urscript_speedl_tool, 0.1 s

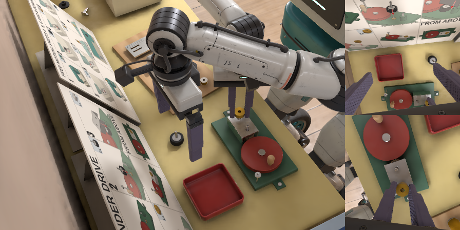R 101 863 675, 0 100 0, -100 0 4, 25. L -42 712 519, 0 100 0, -45 0 89, 128. Base. Camera 931, -6 79 61, 100 8 0

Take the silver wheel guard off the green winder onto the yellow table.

speedl(in_tool([-0.039, 0.022, -0.068, 0.00, 0.00, 0.00]), a=5) # right
rq_move(255) # right
speedl(in_tool([-0.034, 0.010, 0.016, 0.00, 0.00, 0.26]), a=5) # left
rq_move(80) # left
set_base([0.000, 0.000, 0.00])
